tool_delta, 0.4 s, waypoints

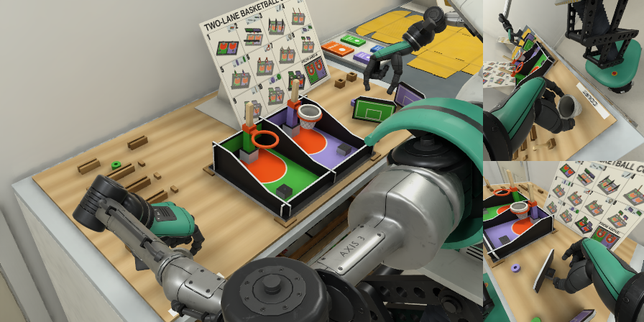R 377 614 1101, -15 89 -43, -94 0 33, 27, tips 15 17 124, 15 76 125, 7 44 74, -10 40 66, -21 39 60. L -116 635 526, -7 99 10, -83 0 -56, 34, tips 15 -13 125, 15 -80 125, 6 -44 64, -10 -41 58, -22 -41 52. Base. Camera 707, 0 62 78, 100 0 0

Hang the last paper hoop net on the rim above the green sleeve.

R500500500500500500501t500499500i500500500m500500500r500500500l500500500 L483473469500499501486t501492499i501507499m500500500r500500500l501500500 B500499500
